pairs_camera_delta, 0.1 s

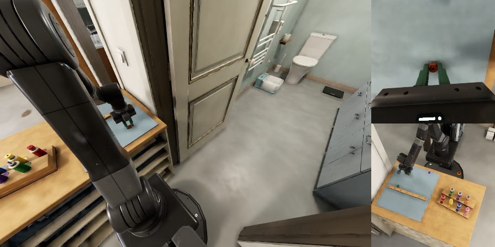R -323 12 731, 0 67 74, 74 -50 45, 19. Base. Head -45 48. Camera 576, 0 -67 -74

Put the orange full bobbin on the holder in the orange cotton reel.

position x=+0 y=-4 z=-5 grip=-19 | base forward=+0 left=+0 turn_left=+0.0
